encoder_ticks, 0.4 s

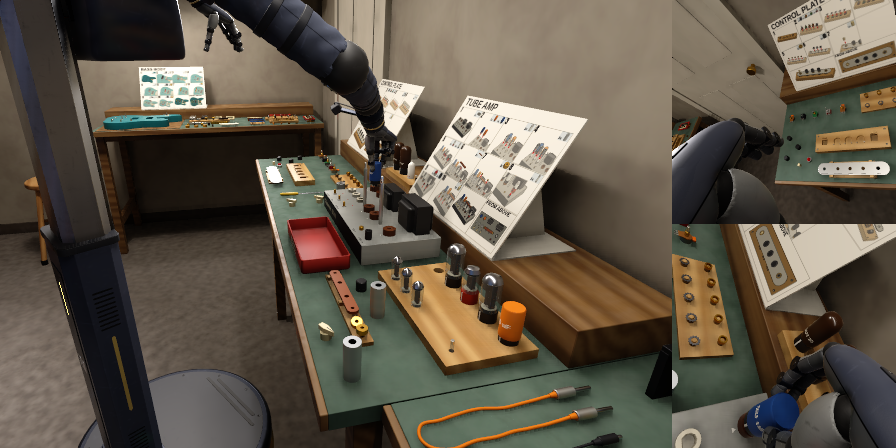R joints 49 28 -70 67 39 -41 29, 643 -157 131, 0 0 -100, 96 30 0, 26, tips 15 25 124, 24 66 125, 6 67 125, -10 43 56, -22 42 51. L joints 33 73 -17 129 63 -85 43, 458 330 454, 0 0 -100, -100 0 0, 96, tips 15 12 123, 21 -106 124, 4 -106 125, -13 -107 122, -28 -104 102. Torso joints 930. Base. Camera -291 -955 450, 64 66 -38, 72 -69 0
2601,2371,1253,2809,2497,1587,2382,26,15,25,124,24,66,125,6,67,125,-10,43,56,-22,42,51,2419,2882,1851,3519,2768,1086,2532,96,15,12,123,21,-106,124,4,-106,125,-13,-107,122,-28,-104,102,930,0,0,2048

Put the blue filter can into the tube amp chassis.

2594,2356,1250,2775,2501,1608,2369,11,19,58,111,21,48,118,5,51,119,-10,43,56,-22,42,51,2428,2873,1845,3513,2764,1080,2528,96,15,12,123,21,-106,124,4,-106,125,-13,-107,122,-28,-104,102,930,0,0,2048
